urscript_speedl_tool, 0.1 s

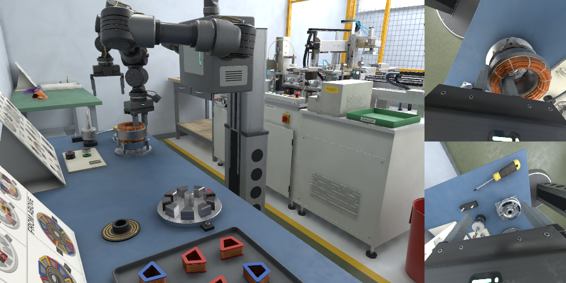R -469 190 1376, 0 100 0, 91 0 42, 110. L -286 312 1163, -1 100 0, -62 -1 -79, 28. Base. Camera 390, 0 30 96, 100 1 0

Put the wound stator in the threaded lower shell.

speedl(in_tool([0.000, 0.000, 0.000, 0.00, 0.00, 0.00]), a=5) # right
rq_move(0) # right
speedl(in_tool([0.001, -0.004, 0.047, 0.00, 0.00, 0.00]), a=5) # left
rq_move(254) # left
set_base([0.000, 0.000, 0.00])
